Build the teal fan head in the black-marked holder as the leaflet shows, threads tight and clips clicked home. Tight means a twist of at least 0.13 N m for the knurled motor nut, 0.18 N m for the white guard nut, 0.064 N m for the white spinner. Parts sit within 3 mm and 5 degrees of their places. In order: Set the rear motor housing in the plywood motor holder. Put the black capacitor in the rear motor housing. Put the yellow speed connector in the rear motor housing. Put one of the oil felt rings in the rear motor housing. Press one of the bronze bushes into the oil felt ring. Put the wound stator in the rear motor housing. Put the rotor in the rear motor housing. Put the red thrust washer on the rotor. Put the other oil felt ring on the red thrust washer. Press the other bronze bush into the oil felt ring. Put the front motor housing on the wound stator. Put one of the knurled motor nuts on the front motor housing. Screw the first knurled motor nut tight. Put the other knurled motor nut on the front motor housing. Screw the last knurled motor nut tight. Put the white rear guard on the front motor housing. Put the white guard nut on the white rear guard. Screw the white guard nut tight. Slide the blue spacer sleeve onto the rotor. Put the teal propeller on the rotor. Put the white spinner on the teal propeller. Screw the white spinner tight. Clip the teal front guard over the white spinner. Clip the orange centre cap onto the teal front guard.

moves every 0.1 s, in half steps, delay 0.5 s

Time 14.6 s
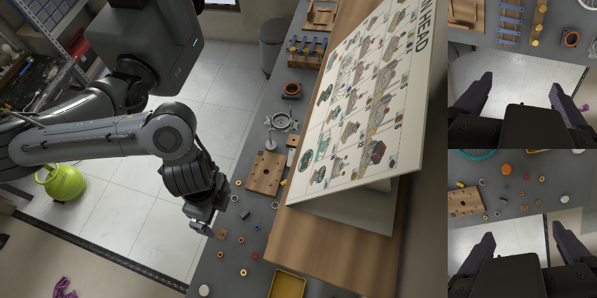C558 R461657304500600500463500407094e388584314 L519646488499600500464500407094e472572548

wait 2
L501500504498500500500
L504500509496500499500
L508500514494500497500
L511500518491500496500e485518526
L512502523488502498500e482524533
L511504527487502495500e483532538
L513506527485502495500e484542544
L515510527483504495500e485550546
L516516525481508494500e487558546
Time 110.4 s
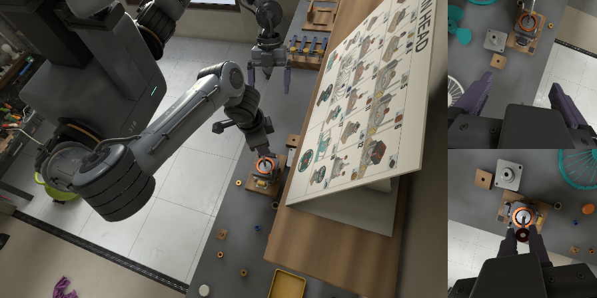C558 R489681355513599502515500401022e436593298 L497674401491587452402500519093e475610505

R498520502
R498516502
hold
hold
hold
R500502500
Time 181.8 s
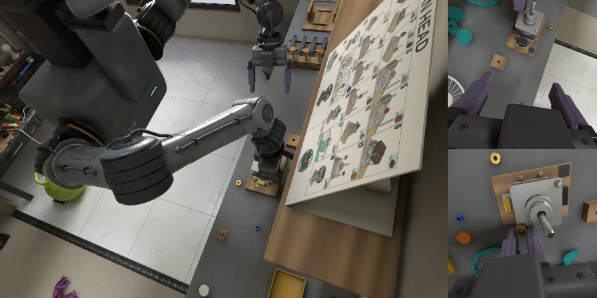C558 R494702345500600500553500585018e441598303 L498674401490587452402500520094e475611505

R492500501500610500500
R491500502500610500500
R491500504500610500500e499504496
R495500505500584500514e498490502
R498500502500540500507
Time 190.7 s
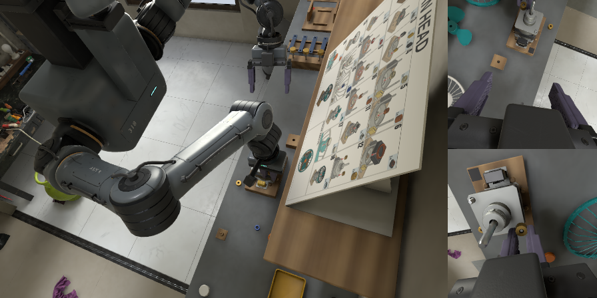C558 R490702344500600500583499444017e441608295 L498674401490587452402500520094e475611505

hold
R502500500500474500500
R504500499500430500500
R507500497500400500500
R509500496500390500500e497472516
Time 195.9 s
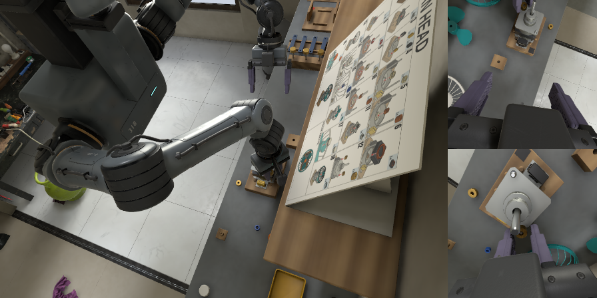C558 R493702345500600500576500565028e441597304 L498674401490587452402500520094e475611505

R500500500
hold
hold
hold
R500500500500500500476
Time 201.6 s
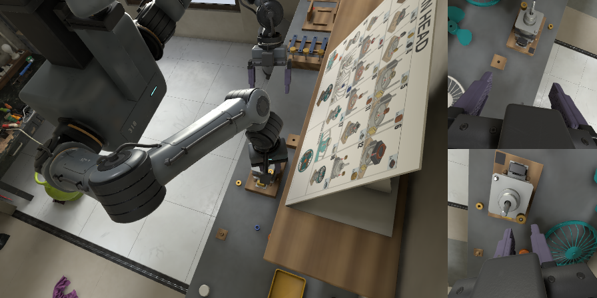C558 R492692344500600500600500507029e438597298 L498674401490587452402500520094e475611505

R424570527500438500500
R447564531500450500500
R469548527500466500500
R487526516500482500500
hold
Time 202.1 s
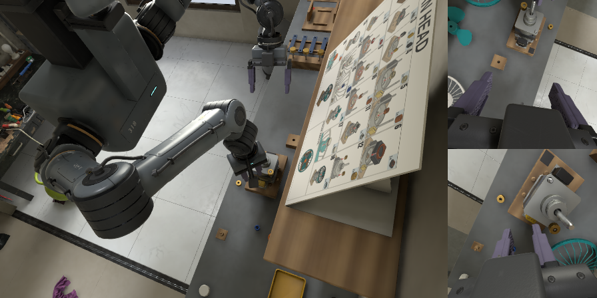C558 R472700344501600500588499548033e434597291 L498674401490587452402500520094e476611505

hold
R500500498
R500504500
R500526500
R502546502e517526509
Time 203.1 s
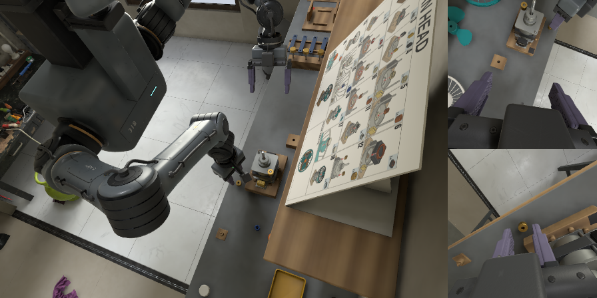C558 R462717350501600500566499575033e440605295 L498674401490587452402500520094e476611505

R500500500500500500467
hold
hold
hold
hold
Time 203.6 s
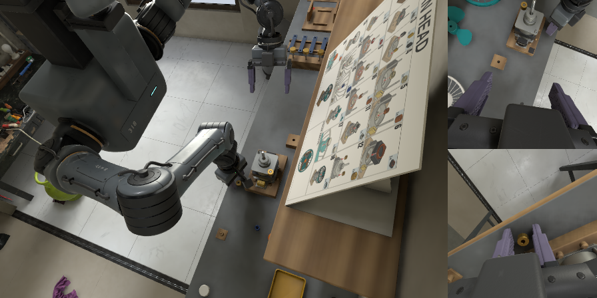C558 R462725351501600500566499575033e442609296 L498674401490587452402500520094e475611505

hold
hold
hold
R502474502
R506444503500498500500
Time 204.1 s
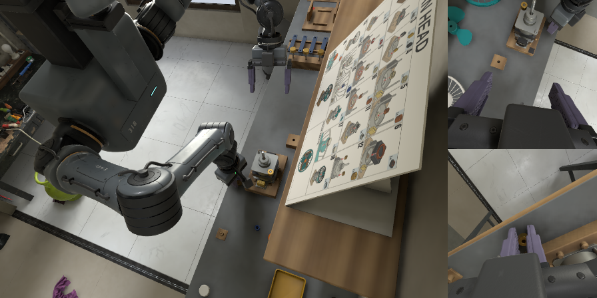C558 R462725351501600500566499575017e442609296 L498674401490587452402500520094e475611505

R517418509500490502500
R529402518500482502500e477434514
R538398525500474500500e479432525
R543402530500466500500e482438533
R552414538500458500500
R557438543500454500500
R550484538500462500500
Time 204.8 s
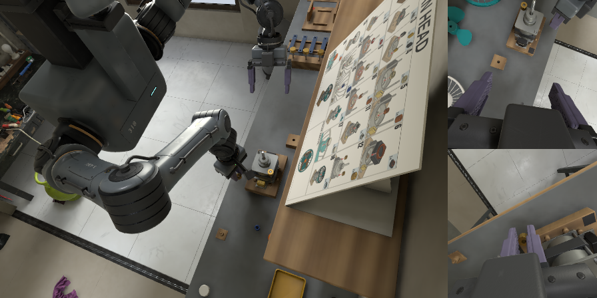C558 R466708353500600500560500580017e438598297 L498674401490587452402500520094e475611505

R536526527500474500500
R518544513
R505544505
R500528500
R500508500
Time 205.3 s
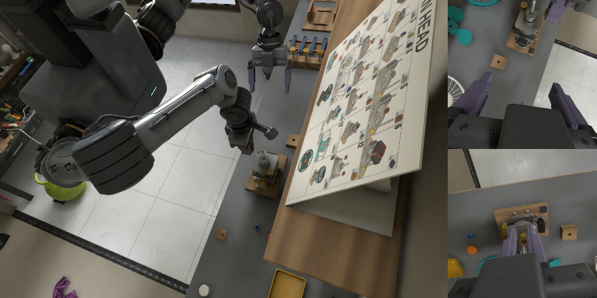C558 R480689363500600500527500596017e437587309 L498674401490587452402500520094e476611505

hold
hold
R500504500
R498508502
R498506502
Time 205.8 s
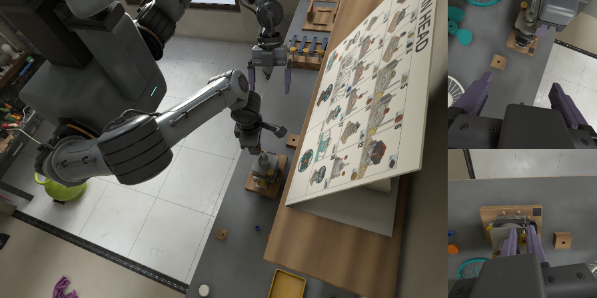C558 R482698365500600500522500597017e442592312 L498674401490587452402500520094e475611505

hold
hold
R500504500
R500508500
R500512500
R500516500
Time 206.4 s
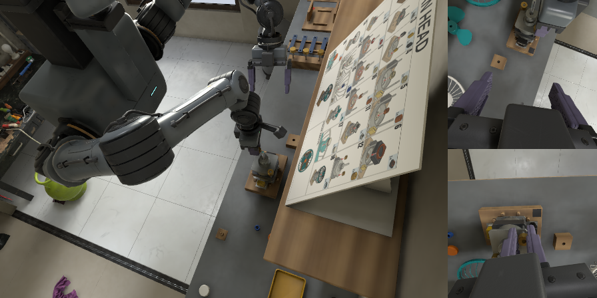C558 R482699365500600500522500597017e442593312 L498674401490587452402500520094e475611505

hold
R500504500
hold
hold
R504502503500542500500e504508499
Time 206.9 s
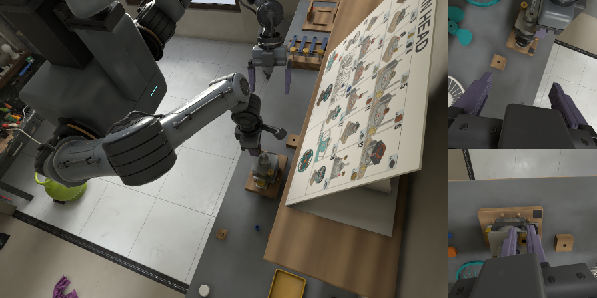C558 R482701365500600500522500597017e443595312 L498674401490587452402500520094e475611505

R505502507500584500500
R507502507500596500500
R507502505500596500500e509526494
R509502506500598500500e509524496
R509502504500598500500e509526494
R510502502500598500500e509528494
R510502500500598500500e508528491
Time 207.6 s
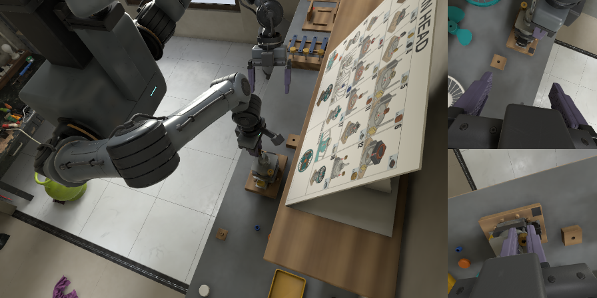C558 R482701366500600500559500581017e444598311 L497674401490587452402500520094e475611505

R510500500500598498500e507526493
R511500498500598498500e503512496
R511500496500598500500e500502498
R509500496500590500515e503510496
R507500497500556500508e503510496
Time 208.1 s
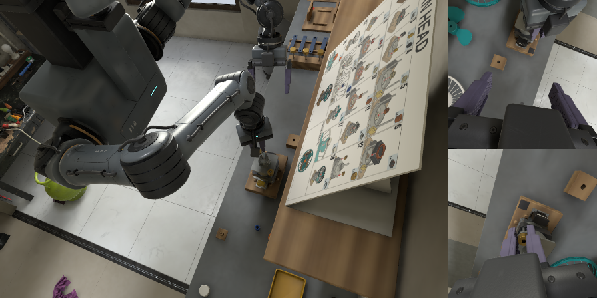C558 R484701367500600500600500500017e447605309 L498674401490587452402500520094e475611505

hold
R502500500500502498500
R502500500
hold
R500500498500492500500
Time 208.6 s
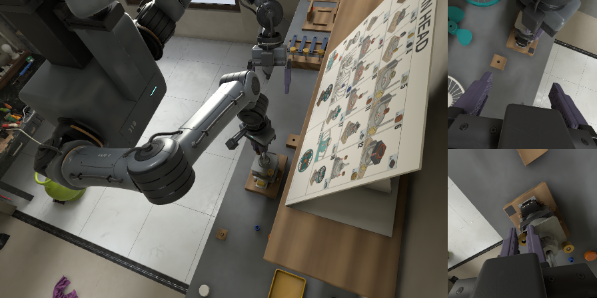C558 R485701366500600500564500424017e447608308 L498674401490587452402500520094e476611505

R498500502500452500500
R495500503500410500500
R491500504500392500500e493468515
R489500504500390500500e491464517
R491500502500390500500e492468513
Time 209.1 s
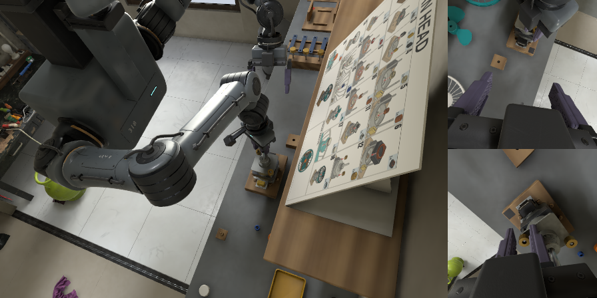C558 R486701366500600500562500422024e447608308 L498674401490587452402500520094e476611505

R490500498500390500500e490470510
R491500496500388498500e488470510
R491500494500388500500e488470510
R493500493500390500500e488470512
R495500493500390500500e488470512
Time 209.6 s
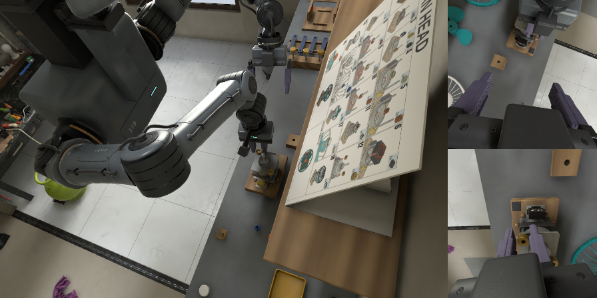C558 R484702367500600500600500499025e445600311 L498674401490587452402500520094e475611505

R496500491500390500500
R499500492500398500485
R501500496500436500500
hold
hold
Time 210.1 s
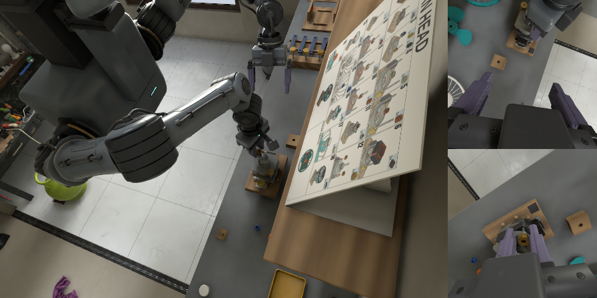C558 R482702366500600500548500587025e442592315 L498674401490587452402500520094e475611505

R502500498500500500500
hold
hold
hold
R500500502500508500500
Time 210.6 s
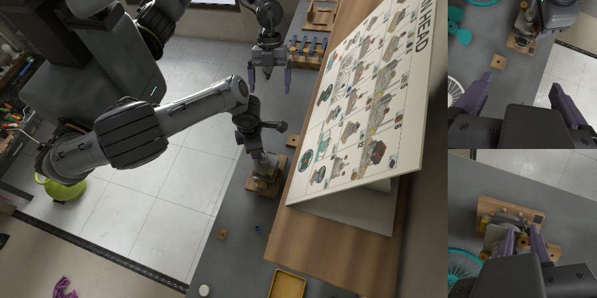C558 R482702364500600500490500600019e441589316 L498674401490587452402500520094e476611505

R501500504500548500500e503508494
R501500508500590500500
R502502509500606500500
R504502509500610500500e513530484
R507502507500612498500e510526488
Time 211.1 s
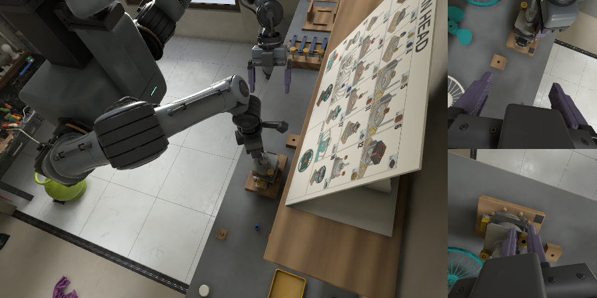C558 R482702364500600500493500600017e441589316 L498674401490587452402500520094e475611505

R509500506500610498500e510530488
R509500504502610500500e511532486
R509500504502610500500e511532486
R510500502500612500500e510530490
R510500500500612500500e508530489
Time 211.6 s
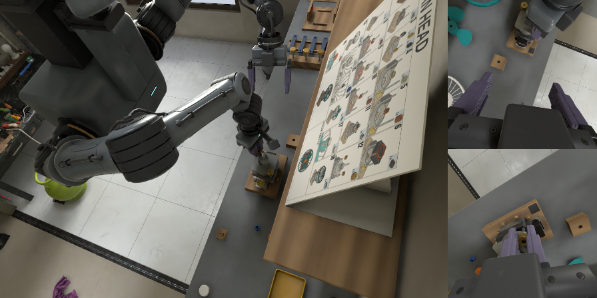C558 R483702366500600500579500561017e444596313 L498674401490587452402500520094e475611505

R511500498500610500500e506528487
R509500496500602500515e506528489
R507500497500562498508e502516490
R504500501500522498500
R502500500
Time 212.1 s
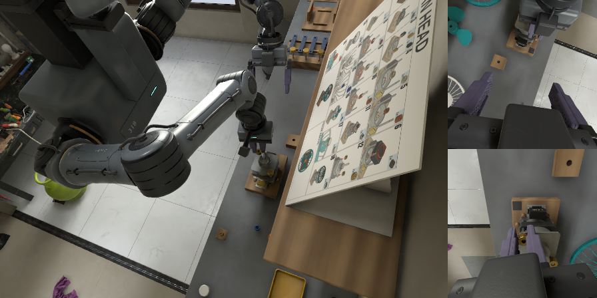C558 R485702367500600499592500460017e447605310 L498674401490587452402500520094e476611505

R500500498500490500500
R498500502500450500500
R493500505500410500500
R491500504500392500500e494468513
R491500502500390500500e491464515
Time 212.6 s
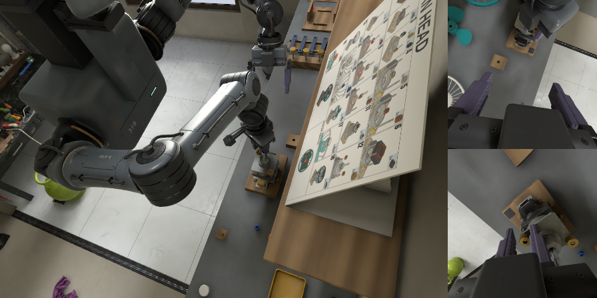C558 R486702366500600500561500421025e447608308 L498674401490587452402500520094e475611505

R492498501500390500500e490468510
R490500500500388500500e490470510
R490500498500390500500e490470510
R491500496500390500500e488470510
R495500493500388500500e488470512
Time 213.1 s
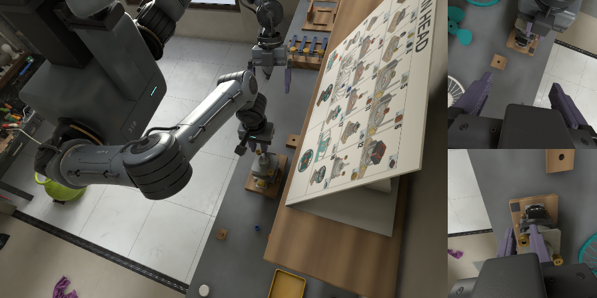C558 R484702367500600500599500488025e446602310 L498674401490587452402500520094e476611505

R496500491500388500500
R498500491500390500500
R499500492500398500500e487472516
R499500494500438500500e490480510
R498500498500480500500
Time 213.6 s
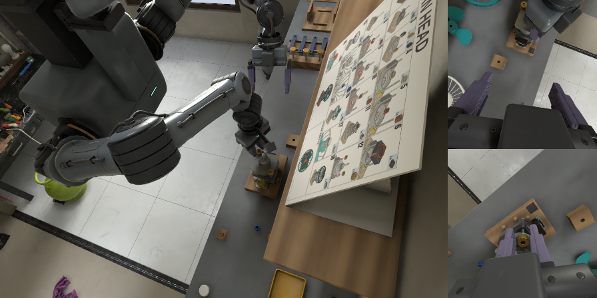C558 R482702366500600500557500582025e443594314 L498674401490587452402500520094e475611505

hold
hold
hold
hold
R502500500
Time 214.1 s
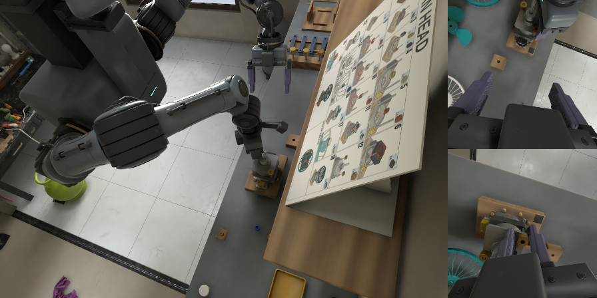C558 R481702364500600500490500599025e441589317 L498674401490587452402500520094e475611505

hold
hold
R502500500500500500485
hold
hold
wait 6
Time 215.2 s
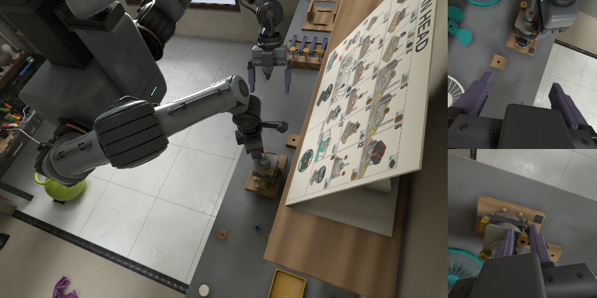C558 R482702364500600500491500600018e441589317 L498674401490587452402500520094e475611505

hold
R501500504502524500500
R501500508502570500500
R502500511500602500500e511524486
R502500511500610500500e512526488
R504500511500610500500e513530486
R506500509502610500500e512532488
R508500510502612498500e512534488
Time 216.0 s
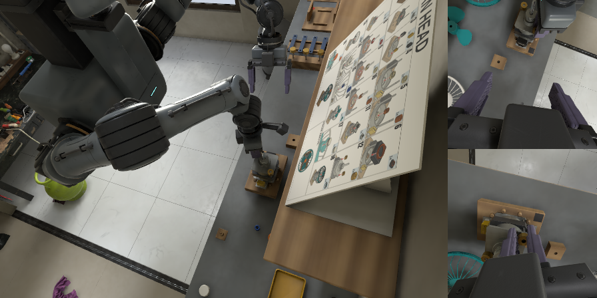C558 R482702365500600500516500599017e442591315 L498674401490587452402500520094e475611505

R511500508500612498500e512532490
R511500506502612500500e510530490
R511500504502610500500e508530487
R512500500502610498500e507532485
R513500498502612498500e505528485
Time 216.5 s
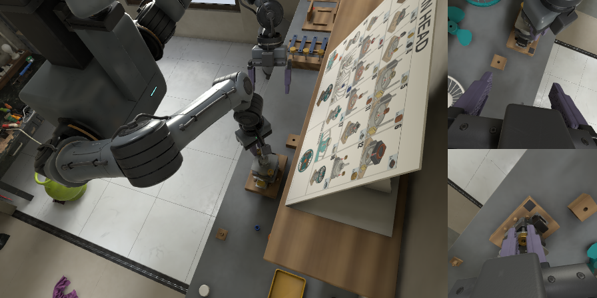C558 R483702366500600499594500534017e445599312 L498674401490587452402500520094e476611505

R511500498500588498514e503514494
R508500501500540498508
hold
hold
hold
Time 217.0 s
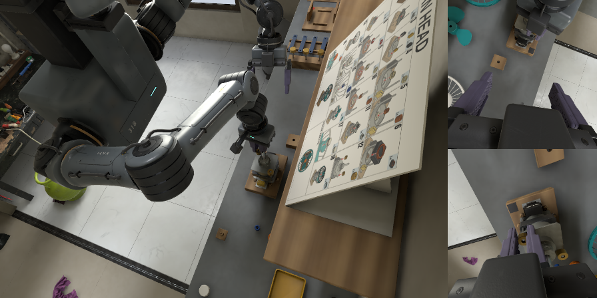C558 R485702366499600499575500434017e447607309 L497674401490587452402500520094e475611505

R498500498500500500500
R498500500500476500500
R495500503500430500500e495478507
R493500505500398500500
R491500504500390500500
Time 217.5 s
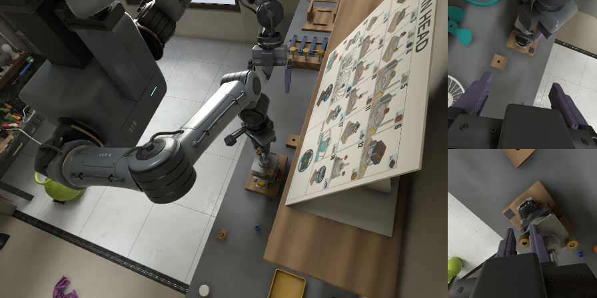C558 R486702366500600499562500422025e447607309 L498674401490587452402500520094e476611505

R491500502500390500500e490468510
R490498498500390500500e487462514
R491498496500390500500e488466512
R491500496500390500500e488468512
R493500495500388500500
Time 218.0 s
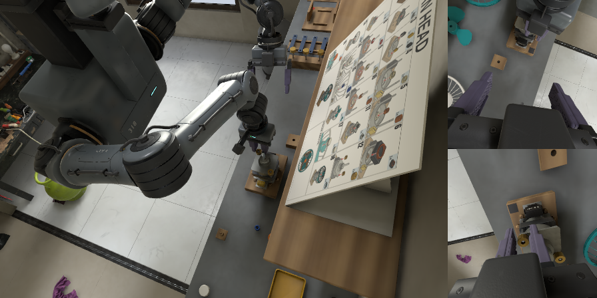C558 R485702367500600500598500478025e446603311 L498674401490587452402500520094e475611505

R493500493500388500500
R495500493500390500500
R499500492500390500500e487470518
R499500492500416500485e487474516
R499498496500460500500
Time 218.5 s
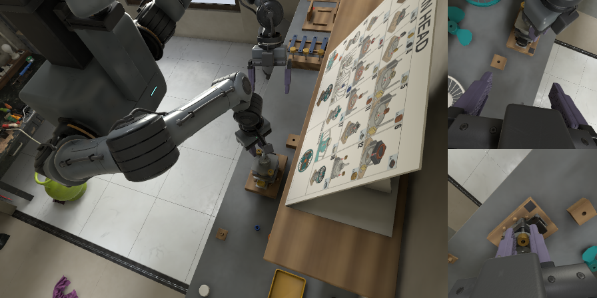C558 R482702366500600500566500575025e443593315 L498674401490587452402500520094e475611505

hold
hold
hold
hold
hold
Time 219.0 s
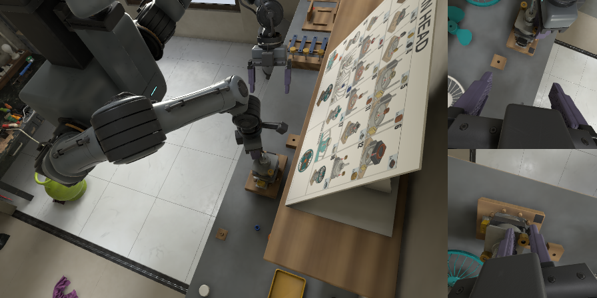C558 R481702364500600500490500599025e440587318 L497674401490587452402500520094e475611505

R502500500
R502500502500526500500
R503500507500572500500
R502500509500602500500e513526484
R502500511500610500500e513526484
R504500509500610500500e513528484
R506500509502610500500e511530486
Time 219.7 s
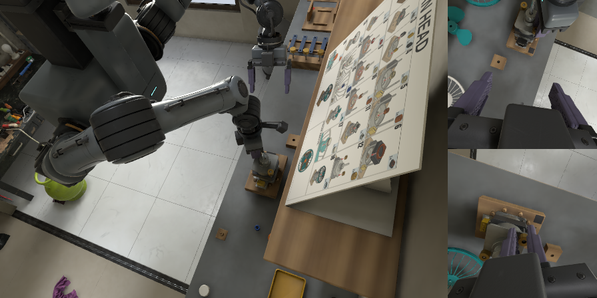C558 R482702364500600500493500600018e440588318 L497674401490587452402500520094e475611505

R509500508502610500500
R509500506500610500500
R511500504500610500500
R512500502500610498500e510528490
R512500502500610498500e508526489
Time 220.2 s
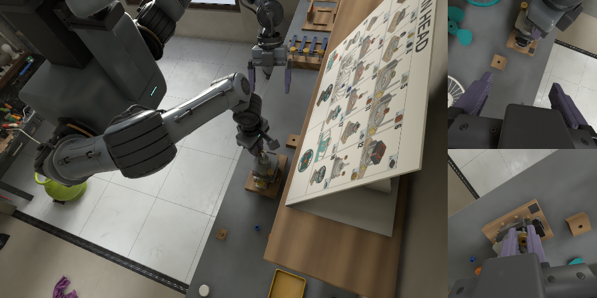C558 R483702366500600500579500562017e444595314 L498674401490587452402500520094e476611505

R510500500502610498500e506528487
R508500499502586498514e504524489
R506500503502540498508e502510498
hold
R503500505
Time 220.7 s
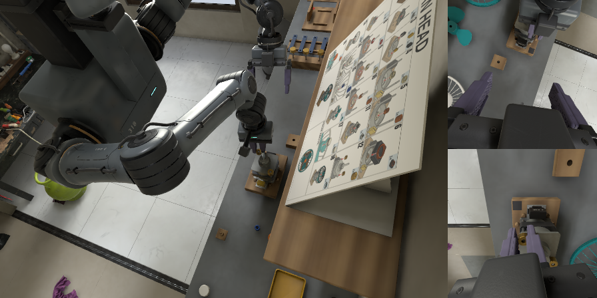C558 R485702367500600499592500460017e447604310 L497674401490587452402500520094e476611505

hold
hold
R498500502500474500500
R495500503500428500500
R491500504500398500500
